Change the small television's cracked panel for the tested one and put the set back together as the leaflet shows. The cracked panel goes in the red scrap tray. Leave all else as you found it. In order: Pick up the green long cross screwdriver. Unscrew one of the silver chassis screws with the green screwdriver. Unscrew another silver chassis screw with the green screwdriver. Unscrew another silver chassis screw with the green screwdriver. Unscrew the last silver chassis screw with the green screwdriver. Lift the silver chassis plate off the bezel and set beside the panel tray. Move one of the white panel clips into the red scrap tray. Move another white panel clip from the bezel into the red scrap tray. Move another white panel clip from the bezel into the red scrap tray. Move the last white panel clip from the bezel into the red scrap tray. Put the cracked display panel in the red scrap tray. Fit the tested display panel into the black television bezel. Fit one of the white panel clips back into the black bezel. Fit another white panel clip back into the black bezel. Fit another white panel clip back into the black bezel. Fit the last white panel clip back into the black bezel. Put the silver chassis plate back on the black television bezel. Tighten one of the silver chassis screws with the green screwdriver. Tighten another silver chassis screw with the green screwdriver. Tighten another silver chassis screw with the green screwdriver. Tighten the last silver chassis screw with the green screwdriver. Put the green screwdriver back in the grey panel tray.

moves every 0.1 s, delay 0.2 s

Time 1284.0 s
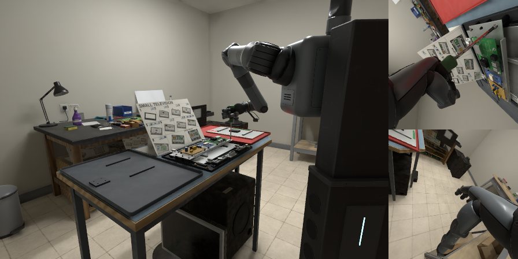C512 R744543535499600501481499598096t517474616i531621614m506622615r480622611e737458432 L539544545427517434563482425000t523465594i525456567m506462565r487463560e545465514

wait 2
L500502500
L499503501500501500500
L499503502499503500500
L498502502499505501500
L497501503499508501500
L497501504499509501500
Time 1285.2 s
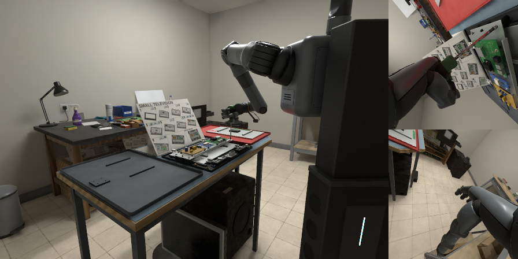C512 R744543535499600501481499598096t517474616i531621614m506622615r480622611e737458432 L537545547418517446552482416000t523465594i525456567m506462565r487463560e544463513

L497501509500519501500
L498501509500519501500e499489497
L498502509499519501500
L499502509499520501500m500496500r500499499e490495495
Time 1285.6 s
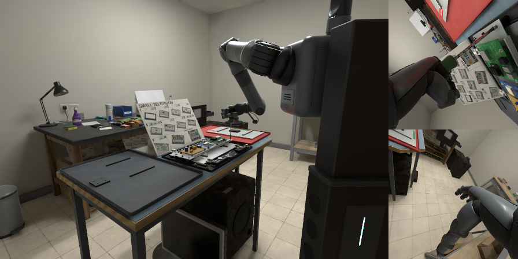C512 R744543535499600501481499598096t517474616i531621614m506622615r480622611e737458432 L535545551407517467530482406000t523465594i525456567m506462565r487463560e541460512

L499502509500520500500m500495501r500498499e479501494
L499502508500519500500m500494501r500497499e474506493
L500502508500519501500r500496498e473508491
L502502508500519501500m500498497e472509489
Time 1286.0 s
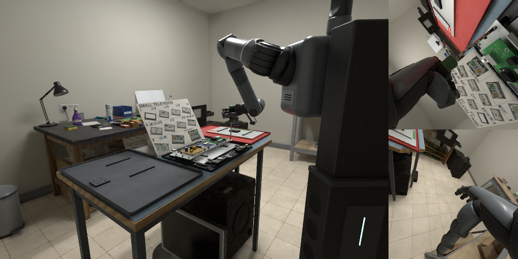C512 R744543535499600501481499598096t517474616i531621614m506622615r480622611e737458432 L535545556402517495502482402000t523465594i525456568m506460566r487463560e537457510

L503501507500519501500m500500494r500497497e472509488
L503501507500520501500e472508486
L503501508500520501500m500504495r500500499e472508484
L504501508500519500500m500504495r500500499e472509482
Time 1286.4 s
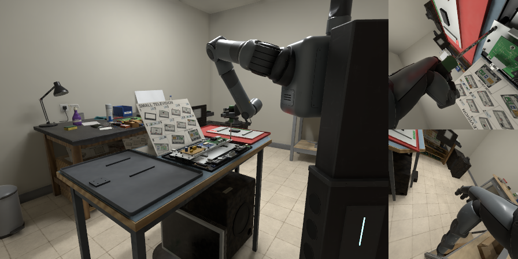C512 R744543535499600501481499598096t517474616i531621614m506622615r480622611e737458432 L535545560404517522475482405000t523464594i525456568m506457567r487462560e524460505

L504502507500519500500m500504495r500500498e473509481
L504502507500520501500m500503494r500499498e473509479
L505502507500520500500m500501493r500497498e475510478
L505503507500520500500m500499493e476510477
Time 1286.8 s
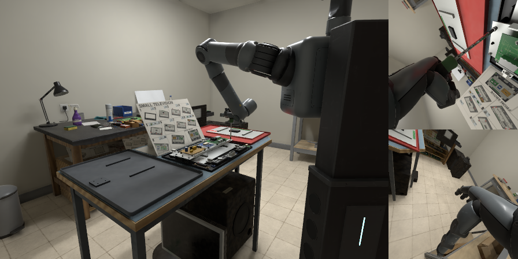C512 R744543535499600501481499598096t517474616i531621614m506622615r480622611e737459432 L537545565414517548449482416000t523465594i525457567m506461566r487464559e513463497

L506502507500520500500e478510476
L506502505500518500500e482509478
L503502503501511501500m500497499r500499500e488506486
Lm500496499r500498500e495503495
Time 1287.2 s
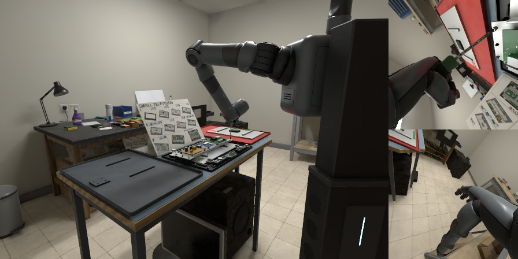C512 R744543535499600501481499598096t517474616i531621614m506622615r480622611e737458432 L540545569432517571427482434000t523465594i525457567m506461565r487463559e502467487

L500503500500501500500m500496499r500497500
Lm500496498
Lm500498496r500496499
Lm500499494r500497498
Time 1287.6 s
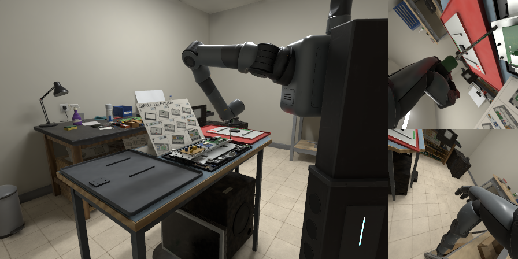C512 R744543535499600501481499598096t517474616i531621614m506622615r480622611e737458432 L541545570439517577421482441000t523465594i525456568m506459567r487463560e499468484

L500503500500501500500
L502502501500506500500
L504502503500511500500m500502497r500500499e492504488
L505502504501515500500m500502495r500501499e489508484
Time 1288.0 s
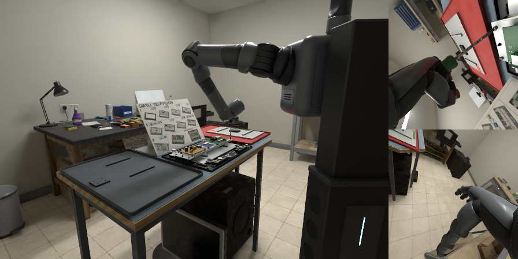C512 R744543535499600501481499598096t517474616i531621614m506622615r480622611e737458432 L541545570440517578420482442000t523464594i525456568m506459567r487462560e499468484

L506502503501518500500m500503494r500501498e490505485
L507502503500519500500m500502493
L508501503500519500500m500500493r500499498
L509501502500519500500m500499493r500497498
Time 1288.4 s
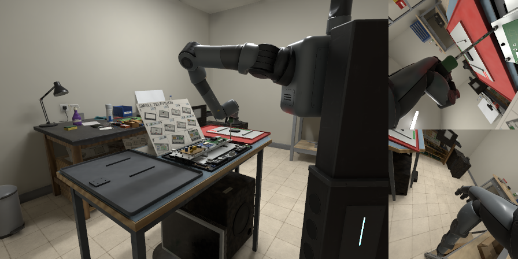C512 R744543535499600501481499598096t517474616i531621614m506622615r480622611e737458432 L545545572457516589410482460000t523465594i525457567m506460566r487463560e496470478

L508501501500519500500
L508501500500519500500
L508501500500519500500
L509502500500519500500
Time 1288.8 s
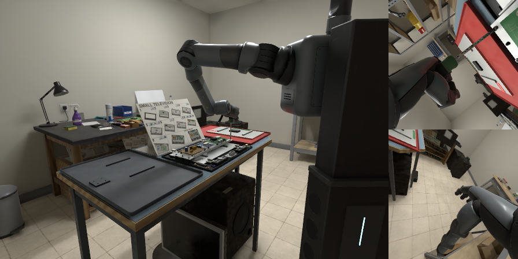C512 R744543535499600501481499598096t517474616i531621614m506622615r480622611e737458432 L549545573484516597403482487000t523465594i525457567m506461565r487463559e495468475

L508502499500519500500
L508502498500519500500
L508502498500519500500
L508502497500519500500
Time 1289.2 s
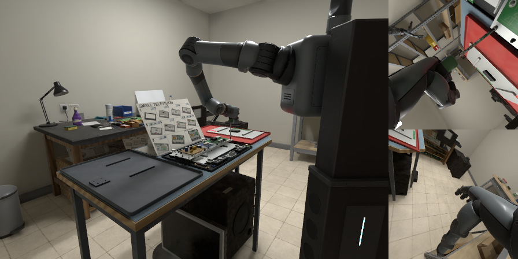C512 R744543535499600501481499598096t517474616i531621614m506622615r480622611e737458432 L554544573512516598403482515000t523465594i525457567m506461565r487463559e497465479

L507502497500519500500
L507502496500519500500
L507502495500519500500
L507501494501519500500
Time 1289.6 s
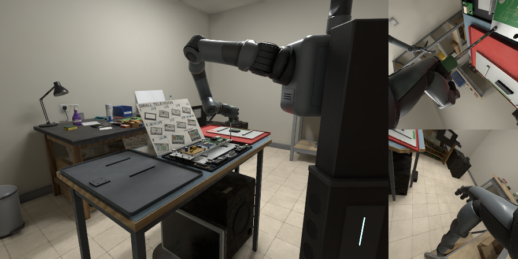C512 R744543535499600501481499598096t517474616i531621614m506622615r480622611e737458432 L559545572539517591411482542000t523465594i525456567m506461565r487463559e502463485

L507501494501519499500
L506501494500519499500
L506502494500518499500
L506501494501516499500
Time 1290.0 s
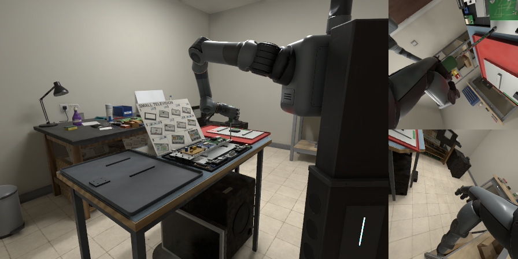C512 R744543535499600501481499598096t517474616i531621614m506622615r480622611e737458432 L563545570563517576426481565000t523465594i525456567m506461565r487463559e507464492

L504501494501514499500
L502501496500508499500
L501501498500503499500
hold
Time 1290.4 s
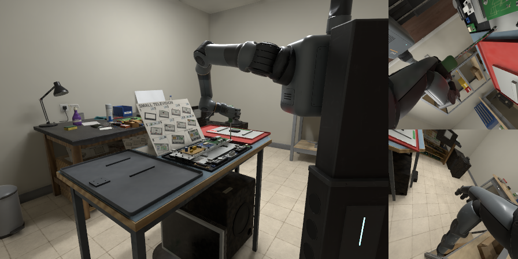C512 R744543535499600501481499598096t517474616i531621614m506622615r480622611e737458432 L566545567579517559444481581000t523465594i525456567m506461565r487463559e512466498

hold
L503499500500499501500
L505498501500498503500
L504495501500498502500
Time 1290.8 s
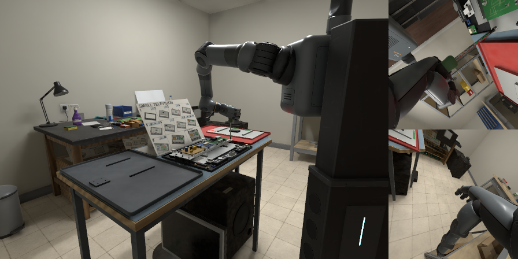C512 R744543535499600501481499598096t517474616i531621614m506622615r480622611e737458432 L566545566581517556446481582000t523465594i525456567m506461565r487463559e513467499

L500493501500497500500
L497493503500491500500
L495496505500484500500
L495498505500482500500
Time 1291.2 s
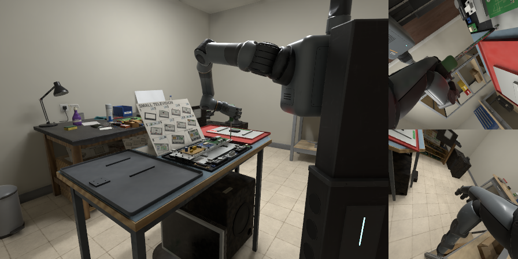C512 R744543536499600501481499598096t517474616i531621614m506622615r480622611e737458432 L567543567578520559444480581000t523465594i525456567m506461565r487463559e512464497

L494499505500482500500
L493499506500482500500
L493500506500481500500
L492500505500482500500
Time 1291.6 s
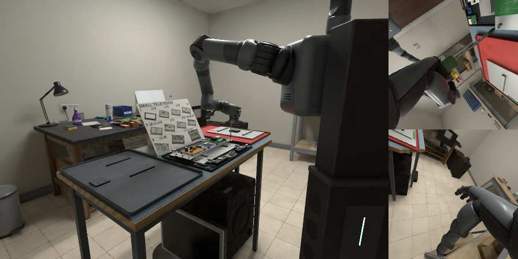C512 R744543535499600501481499598096t517474616i531621614m506622615r480622611e737458432 L564542570561520577426480564000t523465594i525456567m506461565r487463559e507460491

L491500504500482500500
L492499504500482500500
L492499503500482500500
L491500502500482500500
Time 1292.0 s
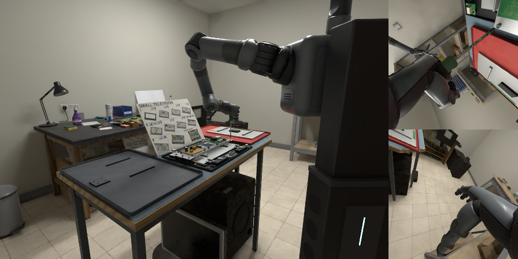C512 R744543535499600501481499598096t517474616i531621614m506622615r480622611e737458432 L559543573537520591411480541000t523465594i525456567m506461565r487463559e502460485

L492500501500482500500
L492500500500482500500
L492500500500482500500
L492500500500482500500
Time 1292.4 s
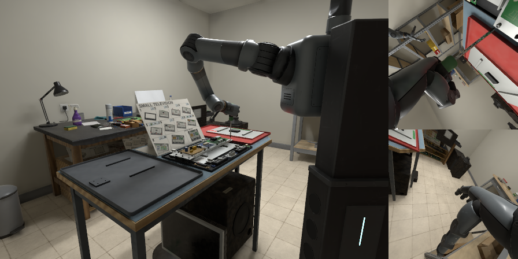C512 R744543535499600501481499598096t517474616i531621614m506622615r480622611e737458432 L555542574510520597403480514000t523465594i525456567m506461565r487463559e497463478

L493500499500482500500e495511494
R500500500 L492499499501481500500e498507498
L491500499501481500500e501505503
L490500498501481500500
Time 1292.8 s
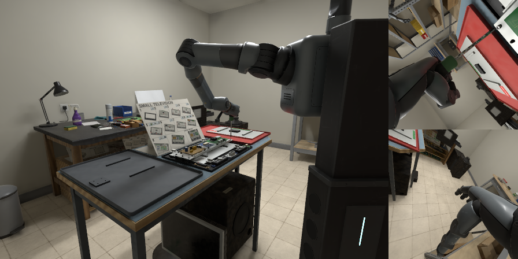C512 R744543535499600501481499598096t517474616i531621614m506622615r480622611e737458432 L550543574484521596403480488000t523465594i525456567m506461565r487463559e494468474

L490499498501481500500
L490500497500481500500
L492500496500482500500
L496500497501489501500
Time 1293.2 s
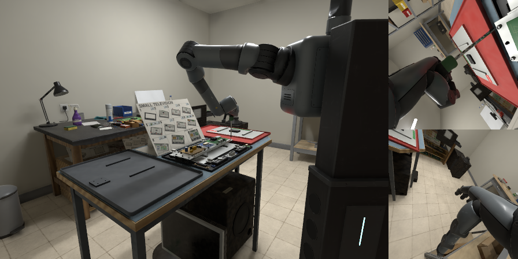C512 R744543535499600501481499598096t517474616i531621614m506622615r480622611e737458432 L545543573457520588410480461000t523465594i525456567m506461565r487463559e494470475

L499500499501496501500
hold
L500499500
L500499499500499500500
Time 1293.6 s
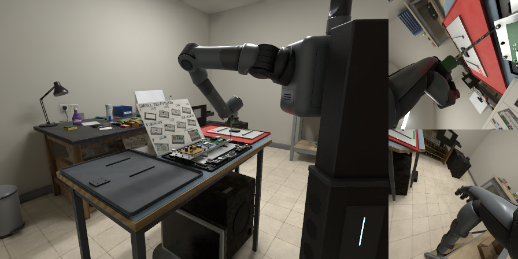C512 R744543536499600501481499598096t517474616i531621614m506622615r480622611e737458432 L542543572443520580418480447000t523465594i525456567m506461565r487463559e496471478

L498499498500492499500
L495500496500485499500
L494500494500482500500e510504516
L494500493500481501500
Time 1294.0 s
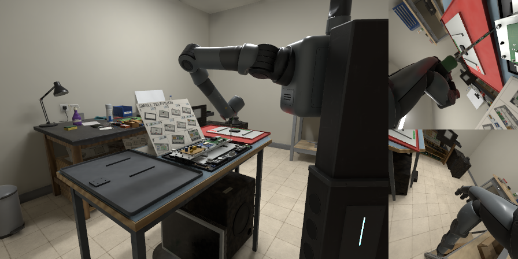C512 R744543535499600501481499598096t517474616i531621614m506622615r480622611e737458432 L541543571437520575422481440000t523465594i525456567m506461565r487463559e496472479

L494500493500481501500
L495500492500481500500
L496499492500481500500
L496499492500481500500
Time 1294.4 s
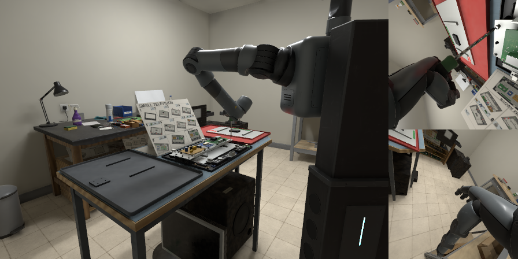C512 R744543535499600501481499598096t517474616i531621614m506622615r480622611e737459432 L538543567419520555442480421000t523465594i525456567m506461565r487462559e500474486

L497499492500481500500
L497499492500481500500e514506516
L497499491500481500500
L497499491501481500500
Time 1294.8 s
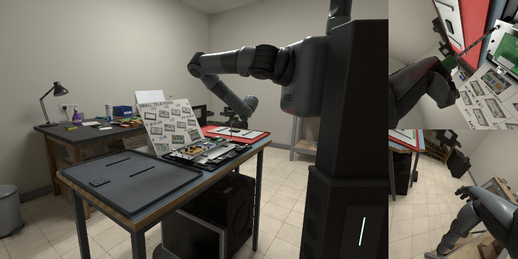C512 R744543535499600501481499598096t517474616i531621614m506622615r480622611e737459432 L535543562407520530466480408000t523465594i525456567m506461565r487462559e505478492

L498500491500481500500
L498499492500481500500
L499499492500481500500
L501500492500482500500e517498514
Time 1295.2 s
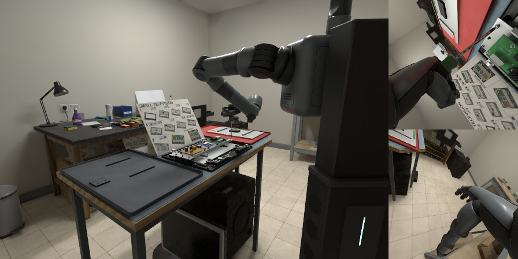C512 R744543535499600501481499598096t517474616i531621614m506622615r480622611e737458432 L534543558402520503493480402000t523465594i525456567m506461565r487462559e510482497

L502500492500482500500e526476520
L502499491500481500500e532467521
L502499491501481500500e531471517
L502500491501481500500e528479513
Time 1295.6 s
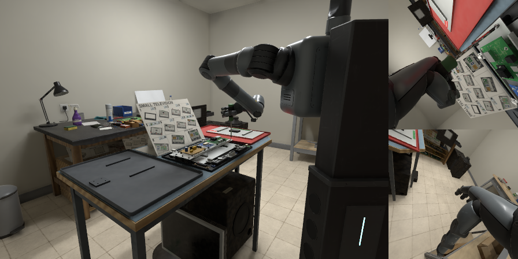C512 R744543536499600501481499598096t517474616i531621614m506622615r480622611e737458432 L534543553405519476520480404000t523465594i525456567m506461565r487462559e518480504

L502499492500481499500e525484510
L503500493500482499500e523488509
L503501494500484499500e518493506
L503500495501487499500e514494504
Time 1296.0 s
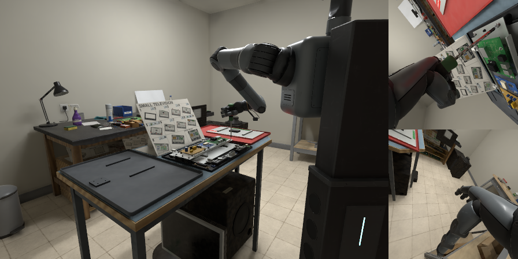C512 R744543535499600501481499598096t517474616i531621614m506622615r480622611e737459432 L536543548415519450546480414000t523465594i525456567m506461565r487462559e531470510

L502500496500490499500e510496503
L502498498500493500500e508497502
Le505499501
hold
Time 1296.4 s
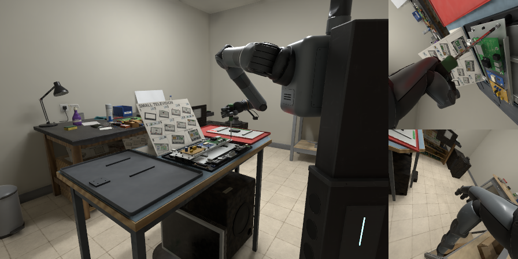C512 R744543536499600501481499598096t517474616i531621614m506622615r480622611e737458432 L538543545426520436561480424000t523465594i525456567m506461565r487462559e537468512

L500500500501500499500
L500500500
L500500500500500500500
L501500501500500501500
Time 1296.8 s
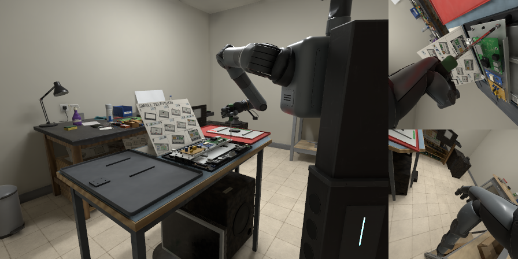C512 R744543535499600501481499598096t517474616i531621614m506622615r480622611e737459432 L538543545427520434563480425000t523465594i525456567m506461565r487462559e538467513

L502501501500500502500e507501503
L501502500500500502500e509499503
L501503500e509498502
Le508497501
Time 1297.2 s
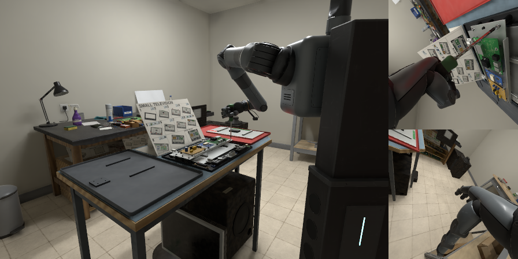C512 R744543536499600501481499598096t517474616i531621614m506622615r480622611e737458432 L538543545427518434563481425000t523465594i525456567m506461565r487462559e540468513

L500501500500500500500
L500502499
L500502499
L500502500
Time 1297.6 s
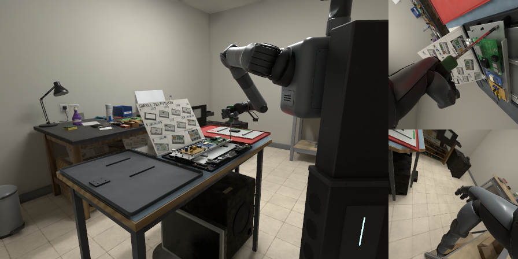C512 R744543535499600501481499598096t517474616i531621614m506622615r480622611e737459432 L538544545427517434563482425000t523465594i525456567m506461565r487462559e543467514

hold
hold
hold
L500502501500501500500
L499502502500503500500e503497501
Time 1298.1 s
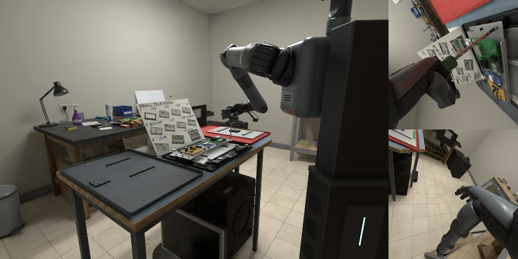C512 R744543535499600501481499598096t517474616i531621614m506622615r480622611e737459432 L538545545427518434563482425000t523465594i525456567m506461565r487462559e543467514

L498502502500505500500
L498501503500507500500
L498501504499509500500
L498501505499510501500
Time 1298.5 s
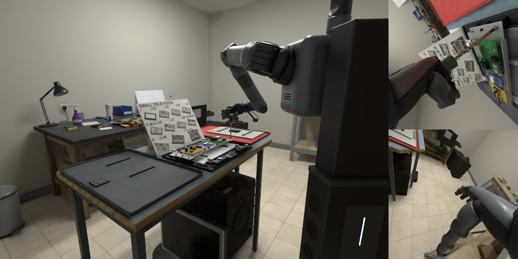C512 R744543535499600501481499598096t517474616i531621614m506622615r480622611e737458432 L538545546424518437560482422000t523465594i525456567m506461565r487462559e543466514

L497502505500512501500
L497502507500515500500
L497502509500517500500
L498502510500519501500
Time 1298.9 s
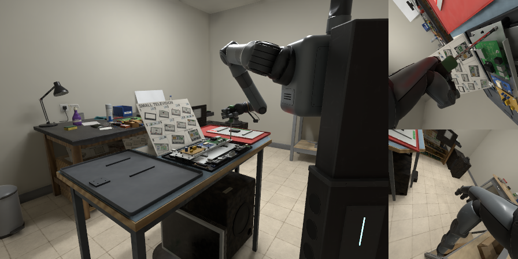C512 R744543535499600501481499598096t517474616i531621614m506622615r480622611e737458432 L537545548416518450548482414000t523465594i525456567m506461565r487462559e542464513

L498502509500519501500m500498500r500500501
L498502509500519500500m500496500
L499502509500519500500m500495500
L499502508500519501500e483500494
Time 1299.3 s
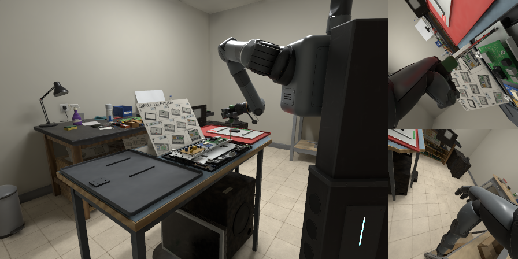C512 R744543535499600501481499598096t517474616i531621614m506622615r480622611e737458432 L535545553405518474523482404000t523465594i525456567m506461565r487462559e540460511

L500502508500519501500m500497496e474507492
L500502508500519500500m500499494e471509490
L501502509500519500500e472509489
L502502508500520501500m500502497e472510487
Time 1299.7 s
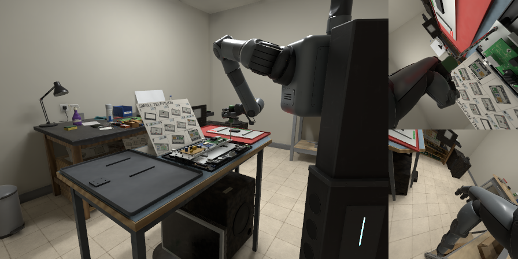C512 R744543535499600501481499598096t517474616i531621614m506622615r480622611e737458432 L535545557402518502495482402000t523465594i525456568m506458567r487463560e532458508

L502502508500520501500m500503495r500499500e472510485
L503502508500519500500m500503494e473510483
L503502508501519500500m500502493r500499499e474510482
L504502507501519501500m500501493r500498499e474511481
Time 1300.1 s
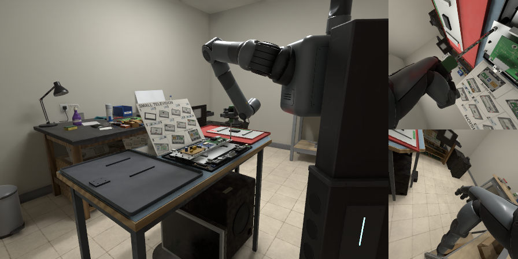C512 R744543535499600501481499598096t517474616i531621614m506622615r480622611e737458432 L535545562406518530467481407000t523465594i525456568m506460566r487463560e520462502

L505502507500520501500m500499493e475511480
L505502507500520500500e476510478
L504502506501519500500e477510476
L505502506501519500500e479510476
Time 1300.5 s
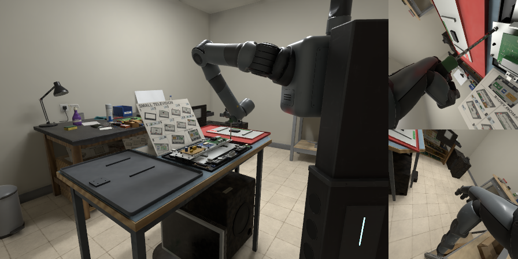C512 R744543535499600501481499598096t517474616i531621614m506622615r480622611e737458432 L538545567418518555443482420000t523465594i525457567m506461566r487463559e508466494

L505502505500519501500e483508478
L503502503500512501500e490505486
hold
hold
